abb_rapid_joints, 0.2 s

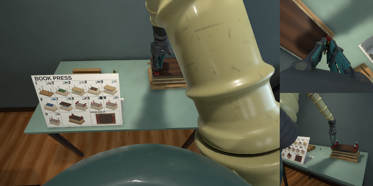R joints 137 -15 -19 108 39 -39 128, 712 -278 191, 0 -1 -100, -26 97 -1, 14. Torso joints 681. Head -14 52. Camera 123 -20 723, 60 -15 -78, -25 -97 0
MoveAbsJ [137.2,-15.1,-19.2,108.5,38.9,-39.2,128.4], vmax, fine, tool0;
g_MoveTo 13.6;
Set_torso [680.8];
Set_head [-14.4,51.7];

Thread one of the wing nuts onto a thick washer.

MoveAbsJ [137.2,-14.7,-18.9,108.6,38.5,-38.8,128.8], vmax, fine, tool0;
g_MoveTo 0.2;
